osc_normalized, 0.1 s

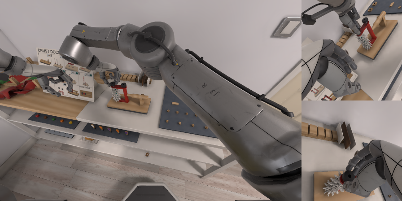R 629 220 165, 0 0 -100, 68 -73 1, 22, tips 15 31 134, 26 70 135, 7 69 136, -11 46 60. L 511 407 203, 0 0 -100, -78 62 0, 30, tips 15 -28 135, 26 -74 136, 7 -74 135, -11 -44 71. Base. Head 0 46. Camera 136 5 531, 70 0 -72, 0 -100 0

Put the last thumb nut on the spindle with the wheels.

[0.000, 0.000, 0.000, 0.000, 0.000, 0.000, 0.55, 0.000, 0.000, 0.000, 0.000, 0.000, 0.000, 0.000, 0.000, 0.000, 0.000, 0.000, 0.000, 0.000, 0.000, 0.000, 0.000, 0.000, 0.000, 0.43, 0.000, 0.000, 0.000, 0.000, 0.000, 0.000, 0.000, 0.000, 0.000, 0.000, 0.000, 0.000, 0.000, 0.000, 0.000, 0.000, 0.000]
